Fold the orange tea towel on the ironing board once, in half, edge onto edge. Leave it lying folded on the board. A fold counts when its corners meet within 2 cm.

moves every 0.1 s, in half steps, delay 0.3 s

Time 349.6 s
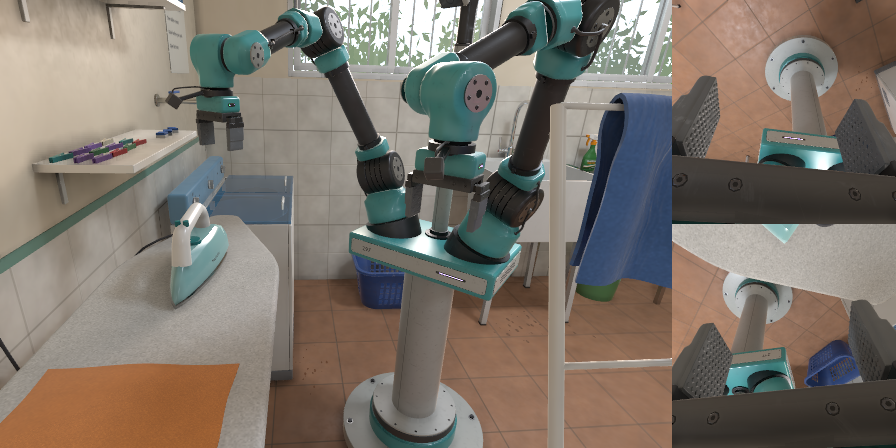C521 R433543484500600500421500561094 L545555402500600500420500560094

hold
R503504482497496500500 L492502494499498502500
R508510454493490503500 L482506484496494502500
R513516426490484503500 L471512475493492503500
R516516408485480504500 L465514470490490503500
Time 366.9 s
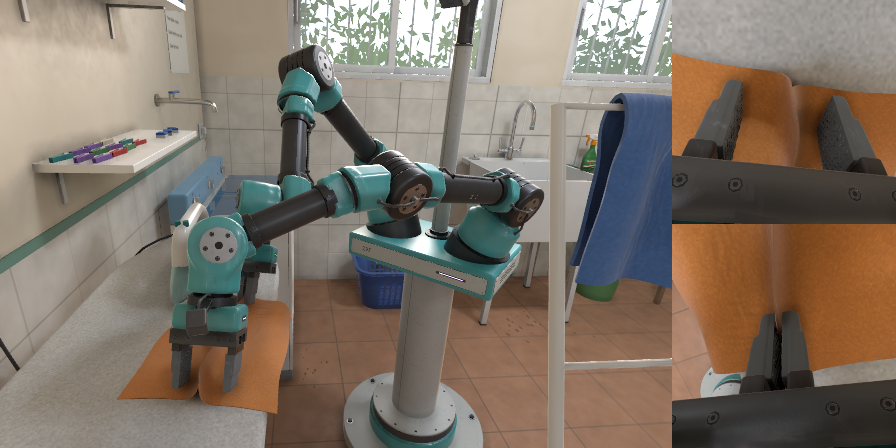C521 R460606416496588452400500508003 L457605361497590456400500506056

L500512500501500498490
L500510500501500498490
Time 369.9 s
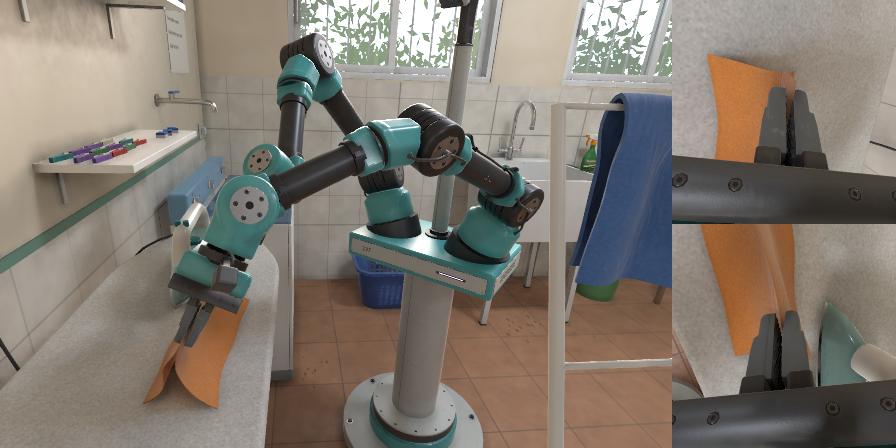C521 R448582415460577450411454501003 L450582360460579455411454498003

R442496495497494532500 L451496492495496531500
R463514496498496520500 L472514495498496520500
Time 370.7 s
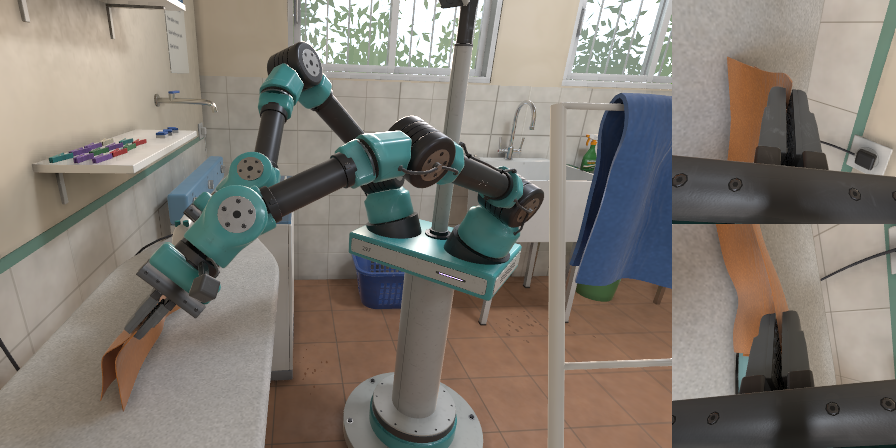C521 R434581414443562446428431498003 L439581359442564451428431495003

R570536505502500487500 L573538505500500486500
R560546506502500487500 L563548505502500487500
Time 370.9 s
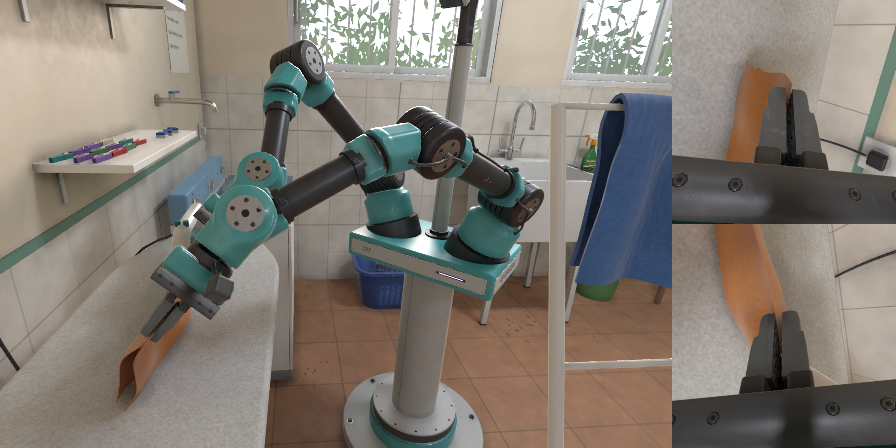C521 R440582415446565446424435497003 L445583360445568451424435495003

R550552506502500487500 L553552506502500487500
R534550504501500491500 L538548502501500488500
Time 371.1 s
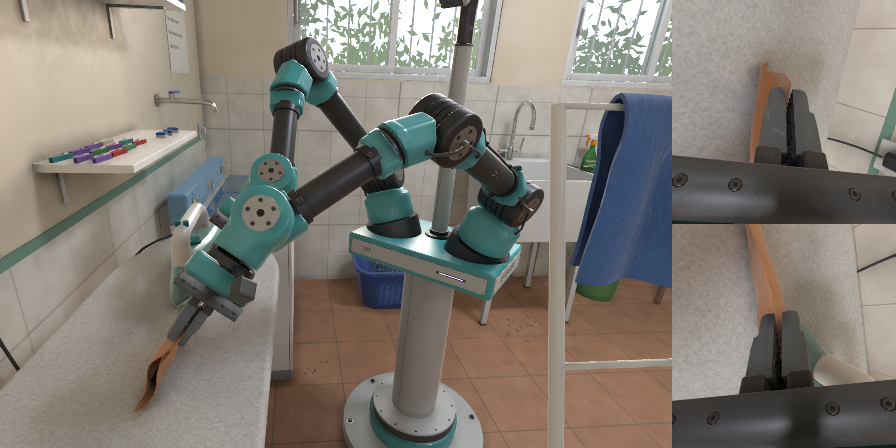C521 R448586415450568446421439497003 L453586360449570451421439495003

R523540502500500493500 L526540501501500491500
R509522501 L512524501
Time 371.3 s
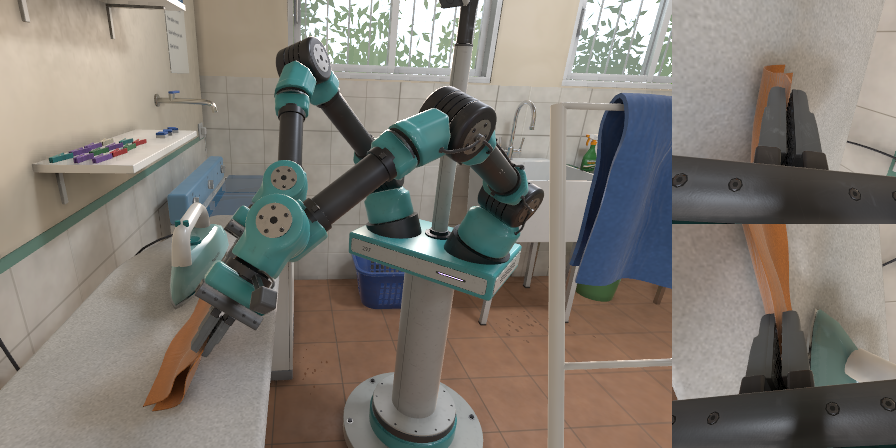C521 R455591416453571447418443497003 L459591361452573452418443494003

hold
hold
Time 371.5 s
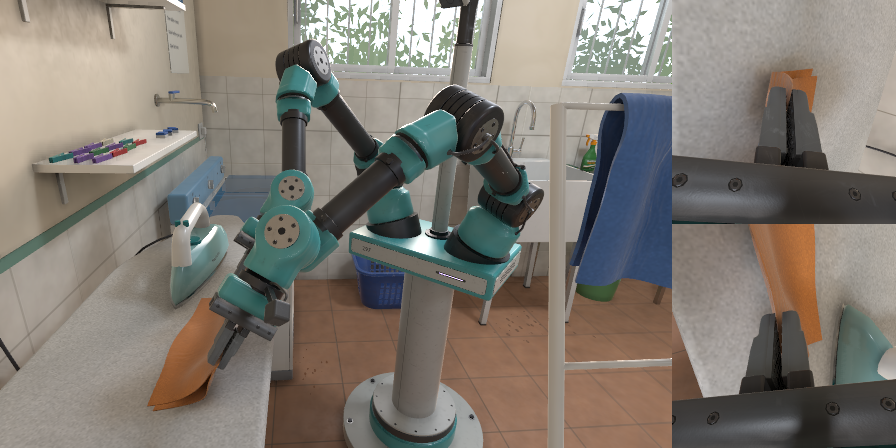C521 R458596416455572447416446497003 L463596361455575452416446494003

R500500500
hold
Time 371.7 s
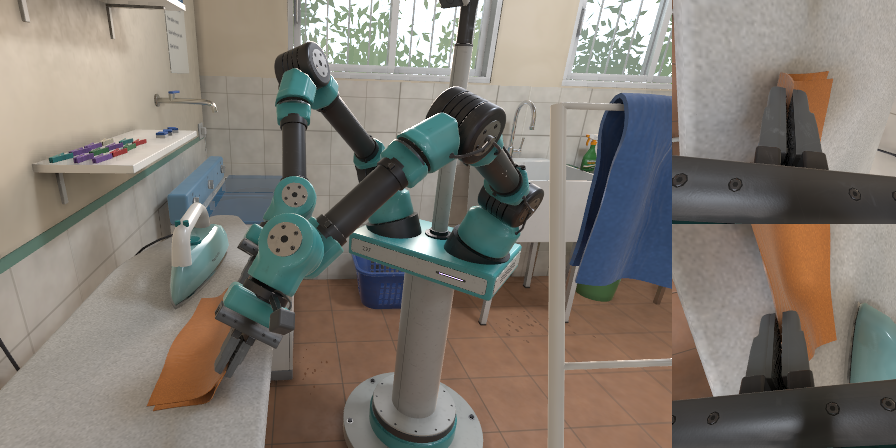C521 R459598416456573447415447497003 L464598361456576452416447494003

R500500500500500500540 L501500498498500499540
R500500500500500500540 L500500500498500499540
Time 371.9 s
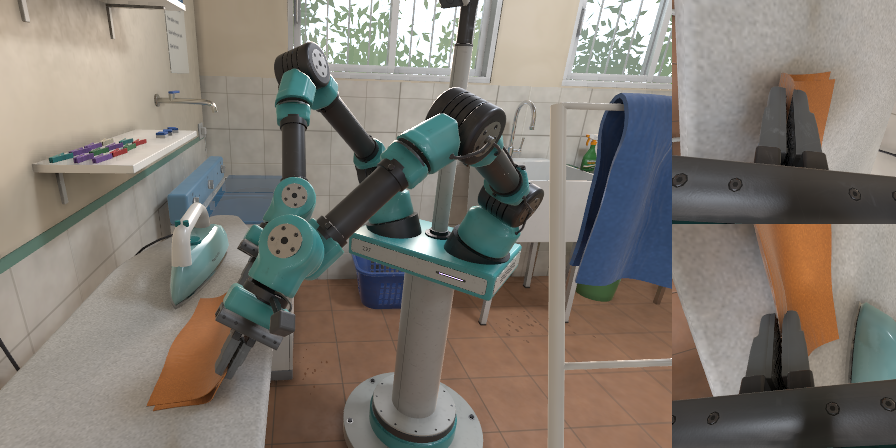C521 R459598416456573447415447497003 L464598361456576452416447494003

R500500500500500500540 L500500500500500500540
R500500500500500500532 L500500500500500500533
hold
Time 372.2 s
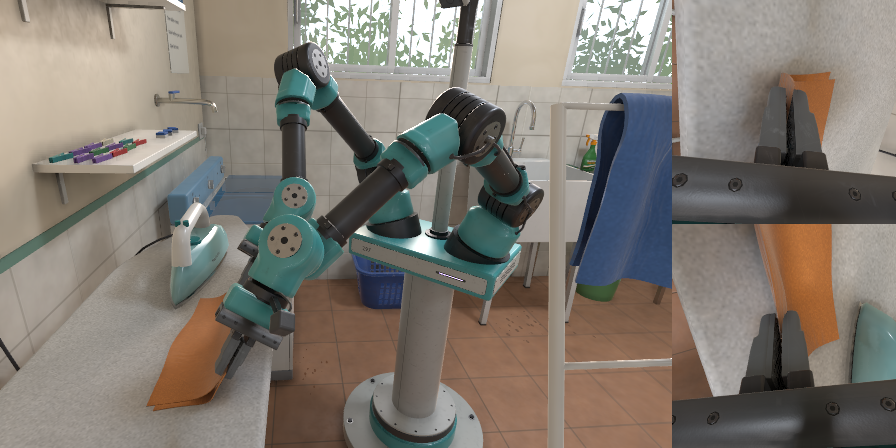C521 R459598416456573447415447497010 L464598361456576452415447495009

hold
hold
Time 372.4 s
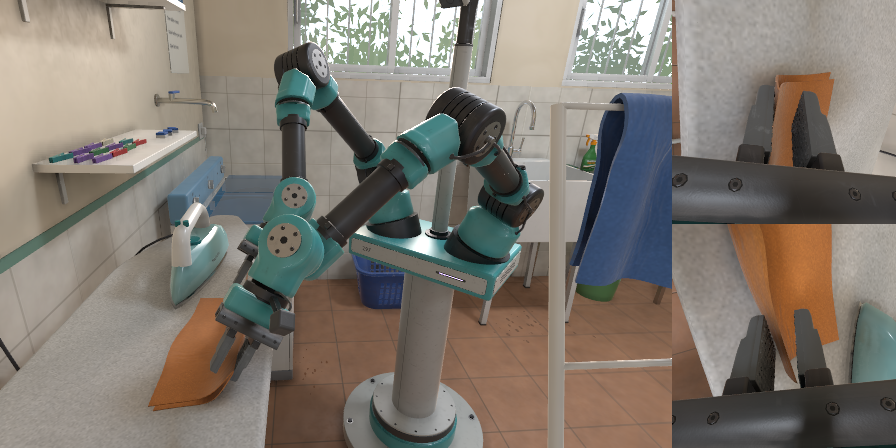C521 R459598416456573447415447497028 L464598361456576452415447494027

hold
R502498501 L502500501
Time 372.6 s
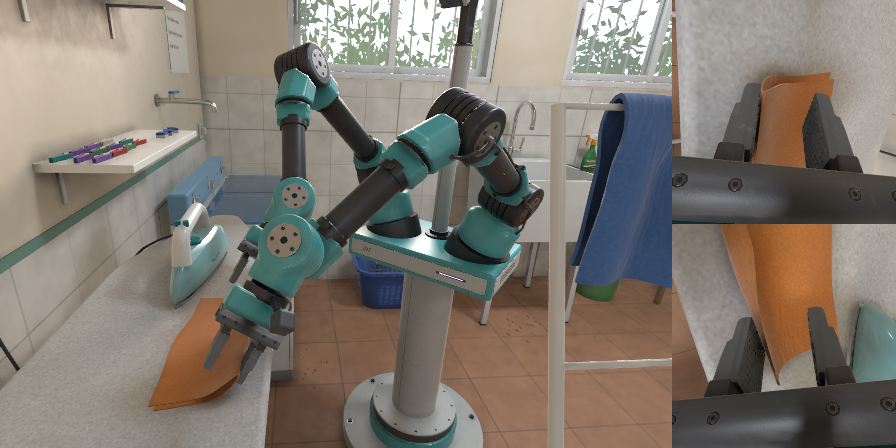C521 R459598416456573447415447497046 L464598361456576452415447495045

R512482511503500495500 L510484507502502494500
R525462523506500487500 L521464515503504485500
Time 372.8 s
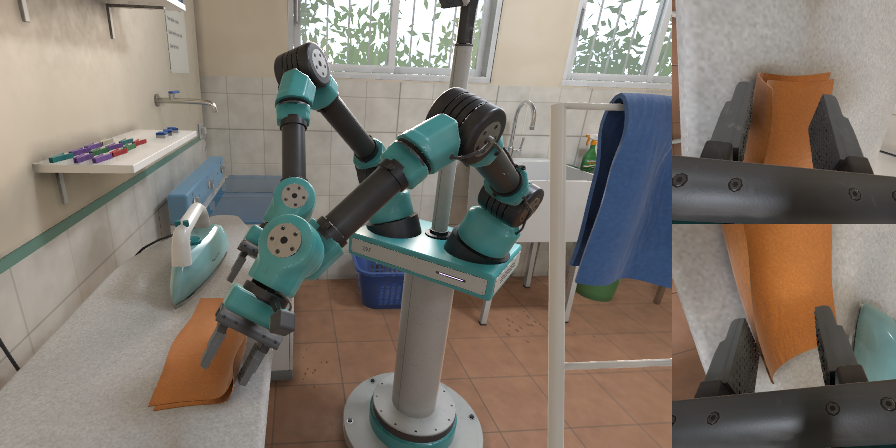C521 R459598416456573447415447497046 L464598361456576452415447495047

R528448537508500481500 L521456530505506479500
R521444542511500478500 L513466541506508475500
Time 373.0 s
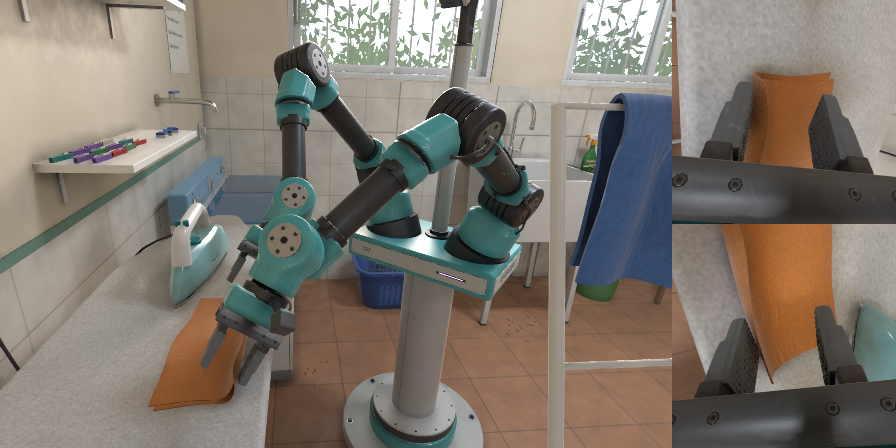C521 R459597417457573447415447496046 L464598361456576452415448495047

R513450544511502478500 L502478546505508472500
R505460538510502480500 L494488543506508475500
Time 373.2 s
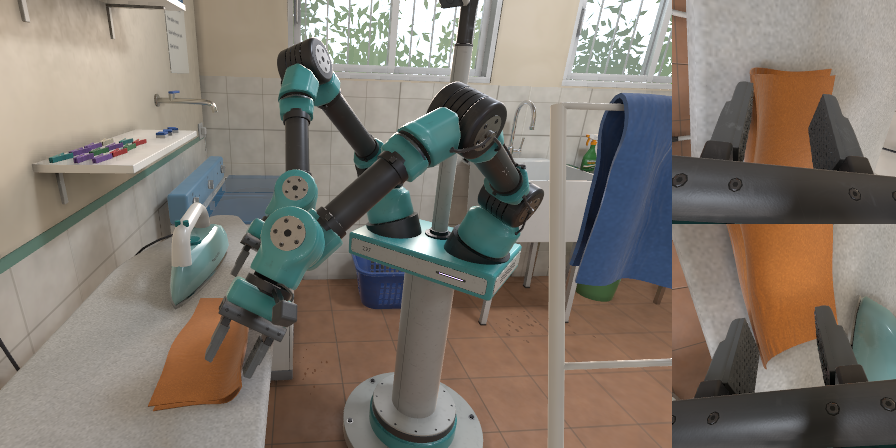C521 R462592420461577449412452495046 L467594363460579454412453496047

R497468535510500483500 L488498541505506479500
R496470534510500483500 L486502537504506481500
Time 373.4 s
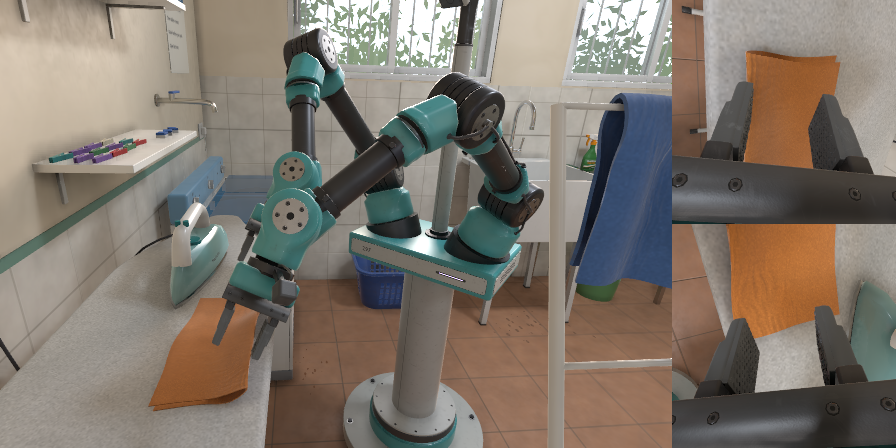C521 R464586424467582452409460494046 L468590368467584457408462498047

R494468535508500481500 L484504540504506481500
R494470535510500480500 L485508538504506481500
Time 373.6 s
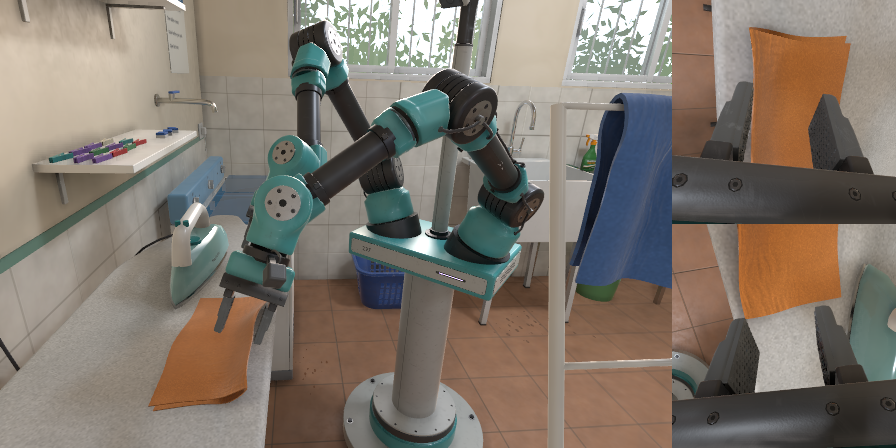C521 R464582428473585455406467493046 L467589372473587459405470500047

R494470535511502481500 L483506537503506482500
R492466539512502479500 L483524542504506481500
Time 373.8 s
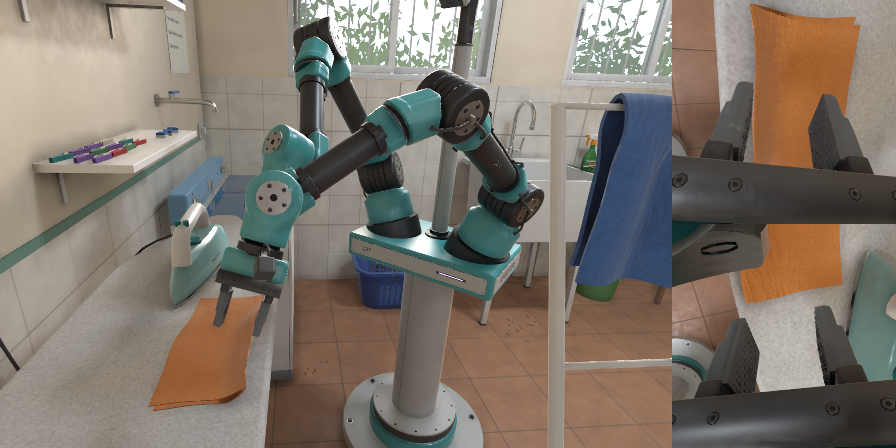C521 R463579432479588458404473492046 L465590377478589461403477502047

R490460545513500475500 L481550548505508476500
R494466540512500477500 L485564538505506479500
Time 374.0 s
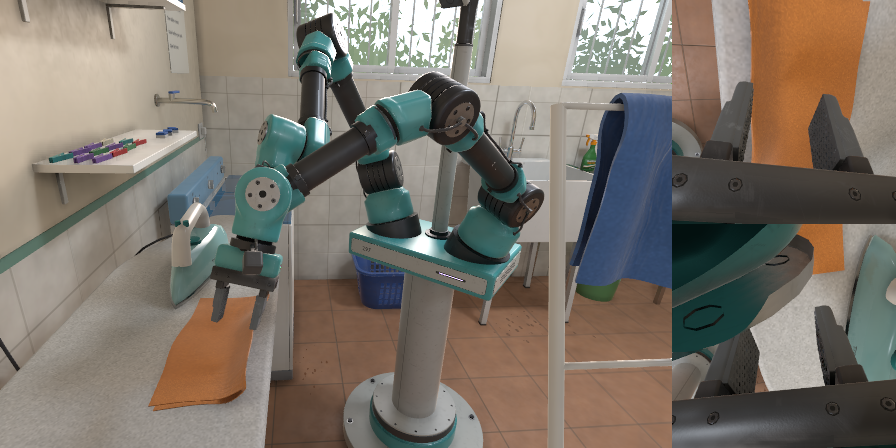C521 R463575436486591460402481491046 L464590381484591463401484503047

R497478525509500484500 L492560521502502487500
R499488512506500492500 L499544509
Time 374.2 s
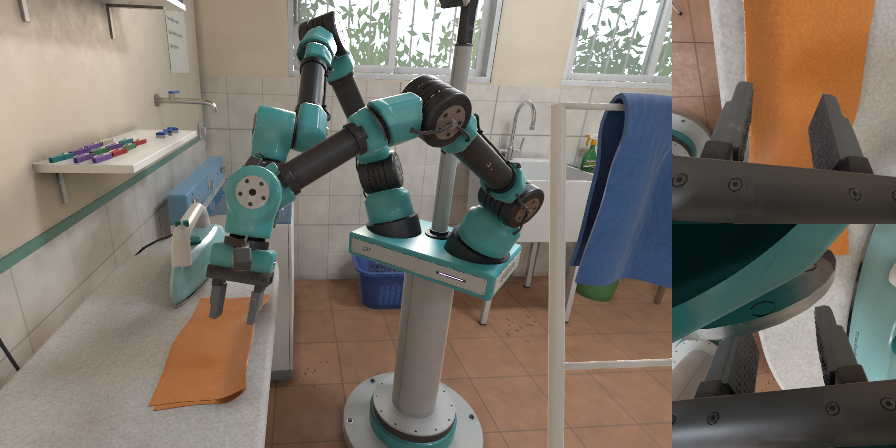C521 R462571440493593464401489491046 L462594386490593464401492506047

R498496503502500497500 L500528503
L500514500
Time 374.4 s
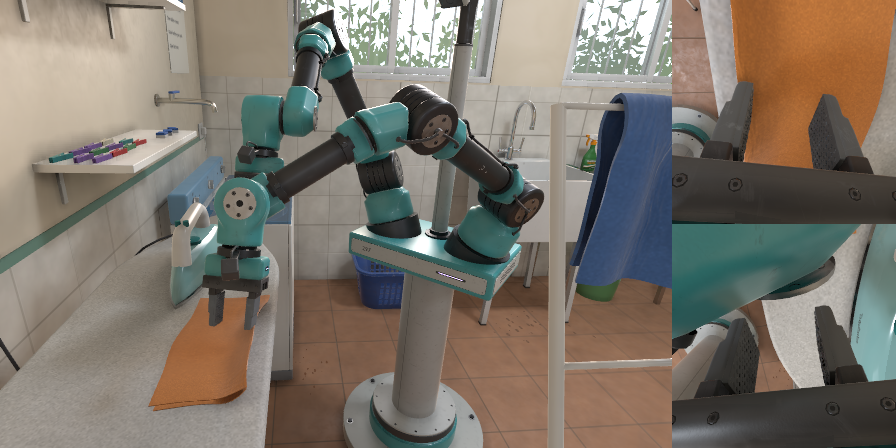C521 R462568444500595468400497491046 L460601389496594466400499508047

hold
hold
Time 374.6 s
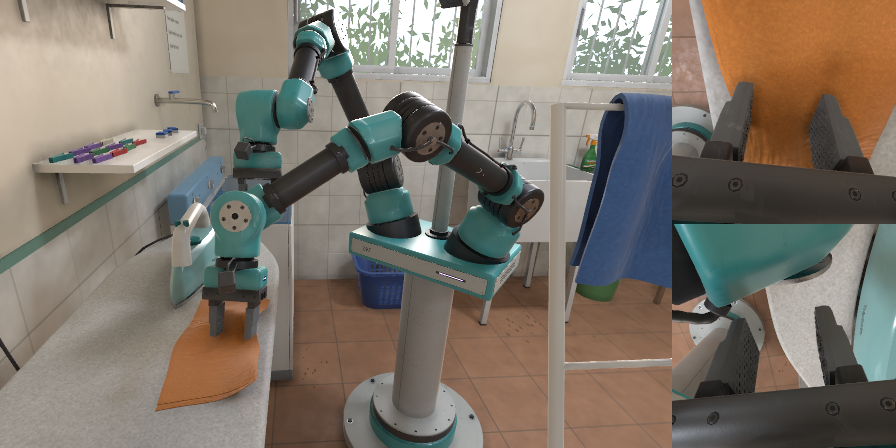C521 R461567445503595469400500491046 L460605390498594466400500508047

hold
L500502500
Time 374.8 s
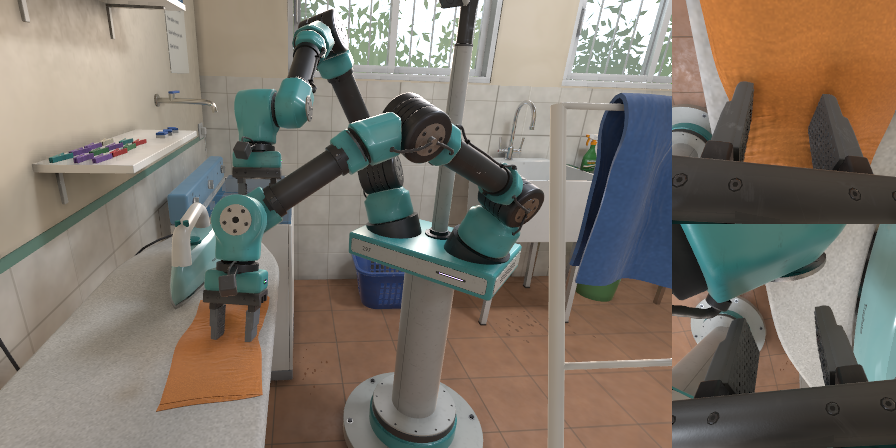C521 R461567445503595469400500491046 L460605390497594466400500508046

L502480497
L507450493
L523424482
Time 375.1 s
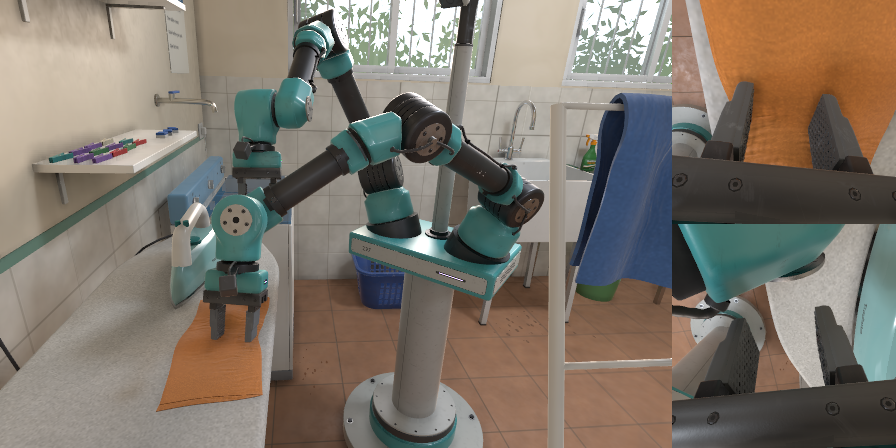C521 R461567445503595469400500491046 L460605390497594466400500508046

L542418469
L560428454
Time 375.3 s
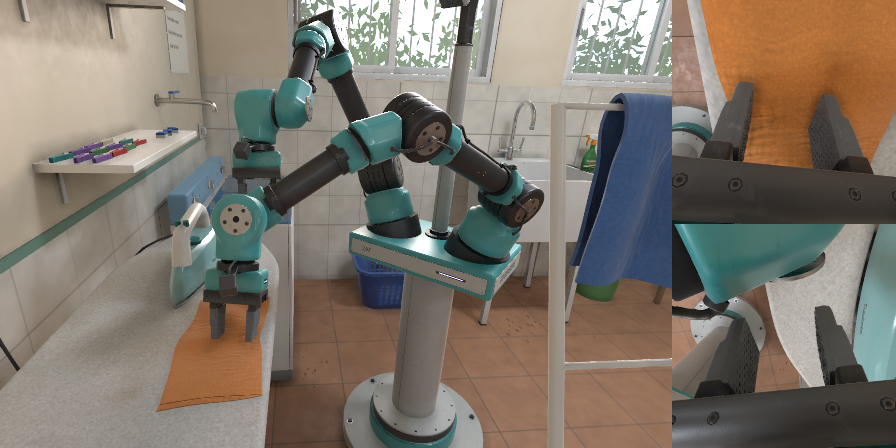C521 R461567445503595469400500491046 L461602390497594466400500508047

L570440449
L576446446
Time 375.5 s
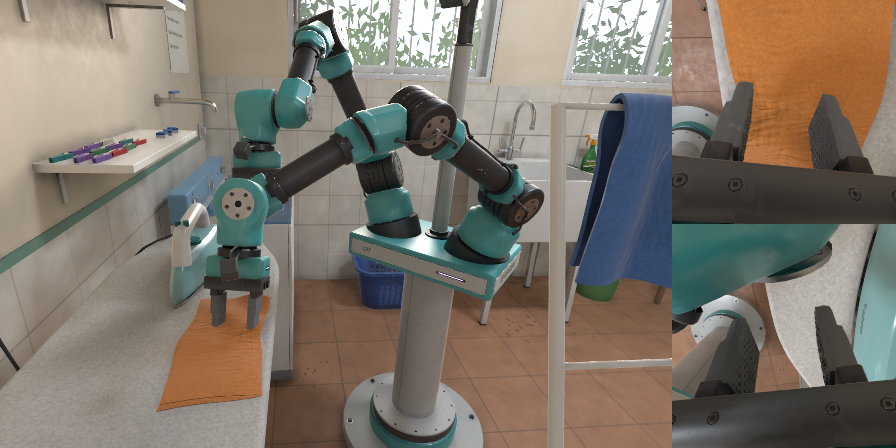C521 R461567445503595469400500491046 L464594387497594466400500508047

L573450446
L561460453
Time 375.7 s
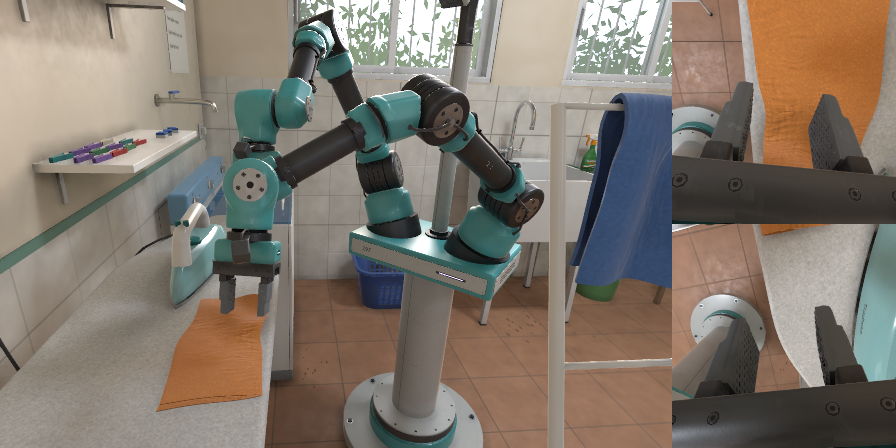C521 R461567445503595469400500491046 L471586382497594466400500508047

L547468465
L526482481
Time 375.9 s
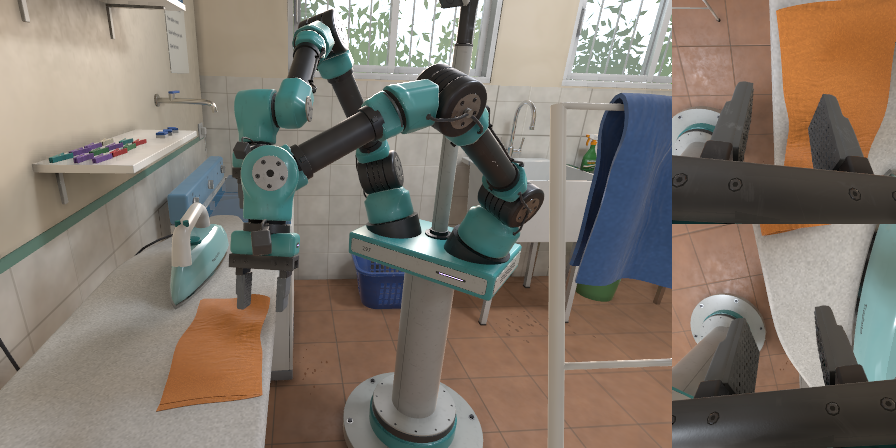C521 R461567445503595469400500491046 L479581376497594466400500508047

hold
hold
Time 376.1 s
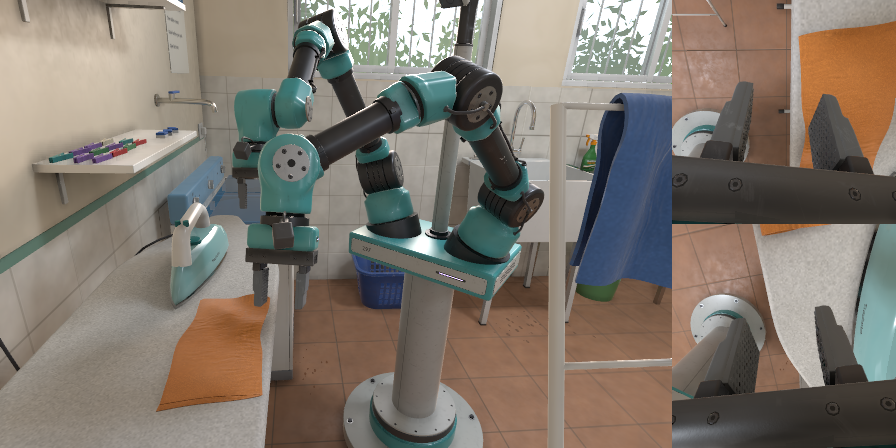C521 R461567445503595469400500491046 L485576371497594466400500508047

hold
hold
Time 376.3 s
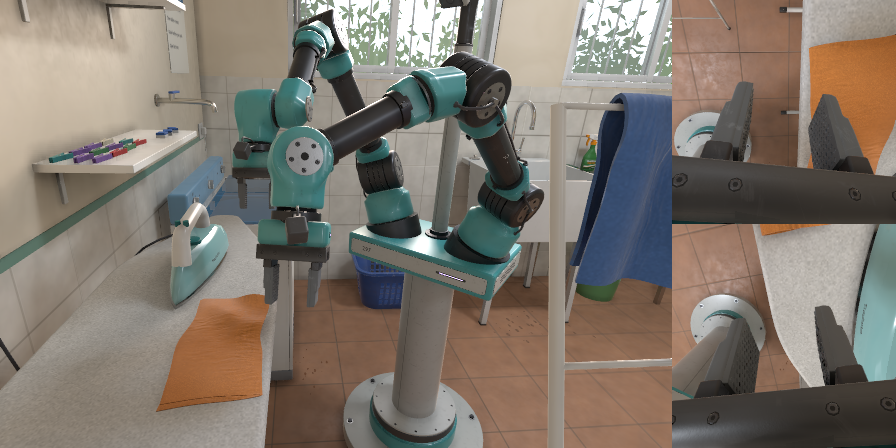C521 R461567445503595469400500491046 L487575370497594466400500508047

hold
hold
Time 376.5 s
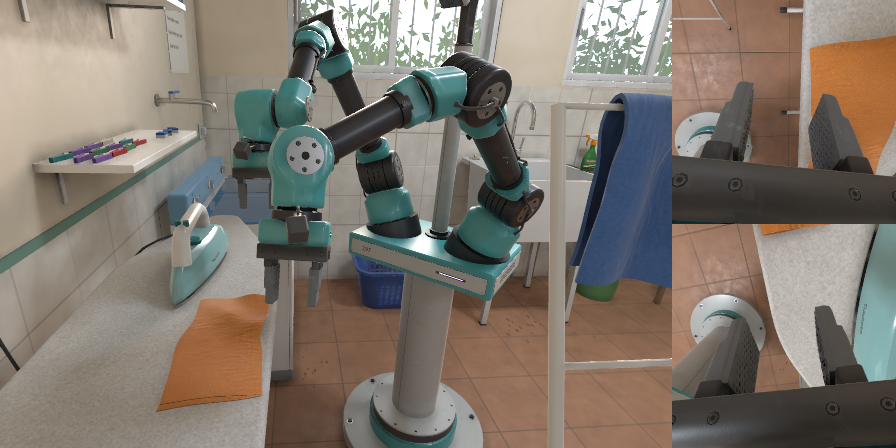C521 R461567445503595469400500491046 L487575370497594466400500508047

hold
hold
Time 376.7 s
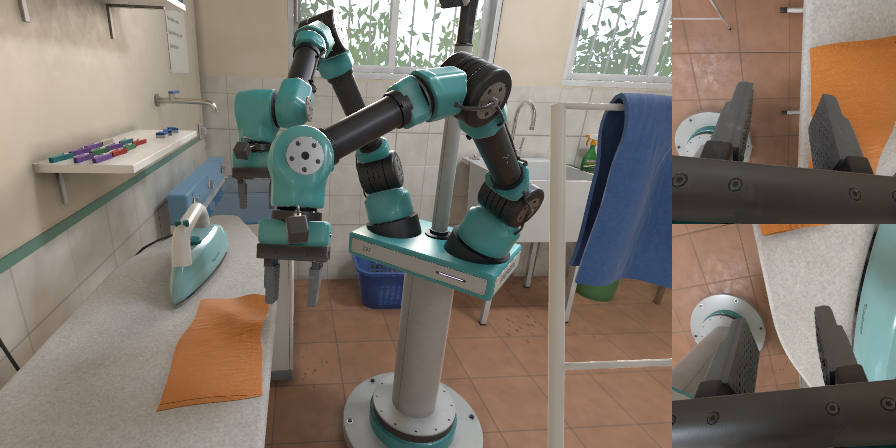C521 R461567445503595469400500491046 L487575370497594466400500508047

hold
hold
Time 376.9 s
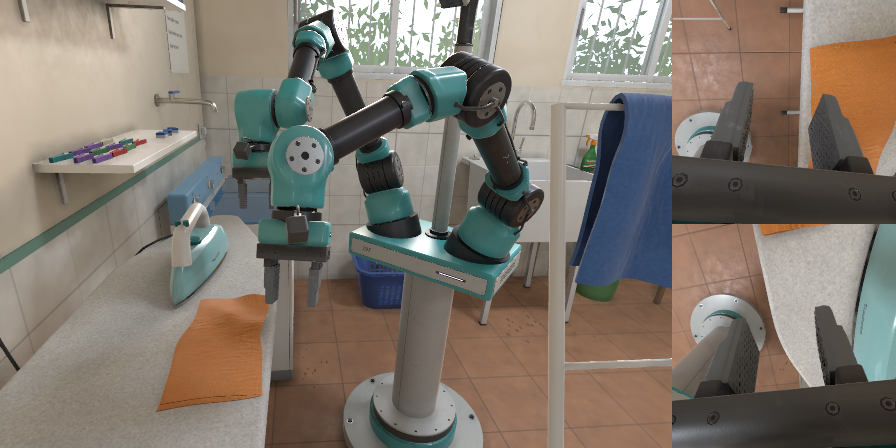C521 R461567445503595469400500491046 L487575370497594466400500508047

hold
hold
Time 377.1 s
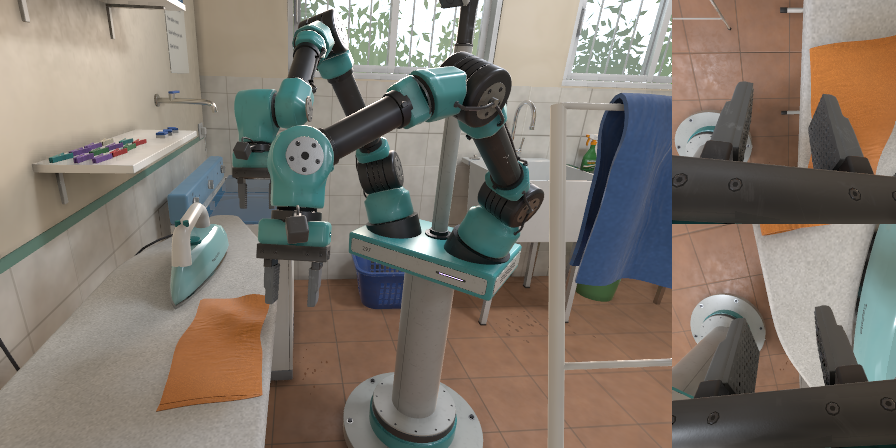C521 R461567445503595469400500491046 L487575370497594466400500508047

done
